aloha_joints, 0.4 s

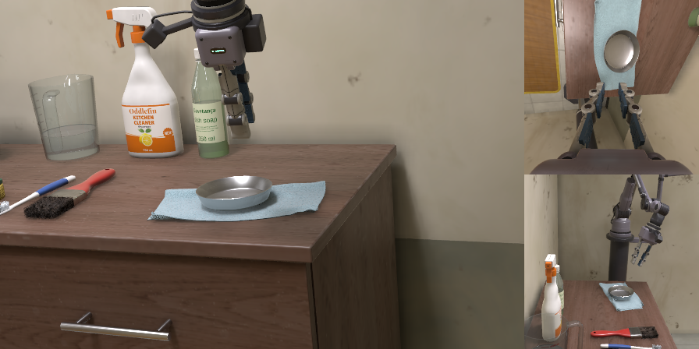R joints -12 31 124 -21 91 2, 506 19 144, 6 -35 -93, 15 -92 36, 24. Camera 87 965 363, 37 -89 -28, -93 -36 -10
[-0.206, 0.548, 2.164, -0.367, 1.581, 0.037, 0.23]

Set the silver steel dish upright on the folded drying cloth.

[-0.208, 0.536, 2.155, -0.369, 1.583, 0.038, 0.23]
